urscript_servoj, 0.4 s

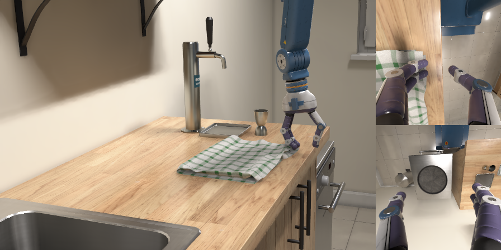R joints 164 1 84 -1 -79 -90, 533 -234 1334, 0 0 -100, 0 100 0, 126, tips 0 -75 146, 12 74 147, -12 74 147. L joints 134 27 127 -64 -25 38, 364 300 940, -16 2 -99, -98 11 16, 40, tips 0 29 145, 12 -28 147, -12 -28 147. Torso joints 838. Camera 76 1709 1340, 40 -88 -23, -91 -41 -4
servoj([2.8709, 0.0217, 1.4725, -0.0216, -1.3815, -1.5756]) # right
rq_move(0) # right
set_thumb([0.000, -0.075, 0.146]) # right
set_index([0.012, 0.074, 0.147]) # right
set_middle([-0.012, 0.074, 0.147]) # right
servoj([2.3354, 0.4754, 2.2150, -1.1111, -0.4309, 0.6549]) # left
rq_move(175) # left
set_thumb([0.000, 0.029, 0.145]) # left
set_index([0.012, -0.028, 0.147]) # left
set_middle([-0.012, -0.028, 0.147]) # left
set_torso([0.838])

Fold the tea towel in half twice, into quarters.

servoj([2.8697, 0.0222, 1.4712, -0.0217, -1.3822, -1.5757]) # right
servoj([2.3075, 0.4694, 2.2029, -1.1299, -0.4105, 0.6716]) # left
rq_move(174) # left
set_thumb([0.000, 0.030, 0.145]) # left
